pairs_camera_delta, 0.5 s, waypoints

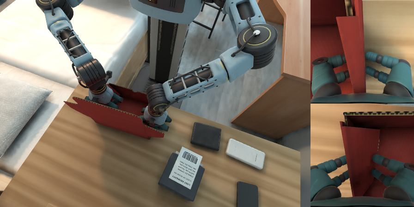R -202 8 741, -4 46 89, 95 28 -10, 39, tips 19 -27 112, 19 27 112, -19 28 112, -19 -28 112. L -4 83 749, -6 46 89, 93 34 -12, 11, tips 19 13 109, 19 -14 109, -19 -14 109, -19 13 109. Base. Camera 699, 4 -46 -89

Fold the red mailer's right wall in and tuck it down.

R: position x=-13 y=+2 z=+11 rotation rx=+0.1 ry=+0.2 rz=+0.4 grip=-33 thumb thumb_x=+0 thumb_y=+14 thumb_z=-8 index index_x=+0 index_y=-21 index_z=-12 middle middle_x=+0 middle_y=-22 middle_z=-12 ring ring_x=+0 ring_y=+22 ring_z=-12 | L: position x=+0 y=+5 z=+11 rotation rx=+0.0 ry=+0.6 rz=-0.4 grip=+14 thumb thumb_x=+0 thumb_y=+0 thumb_z=+0 index index_x=+0 index_y=-14 index_z=+8 middle middle_x=+0 middle_y=-4 middle_z=+5 ring ring_x=+0 ring_y=-1 ring_z=-1 | base forward=+0 left=+0 turn_left=+0.0
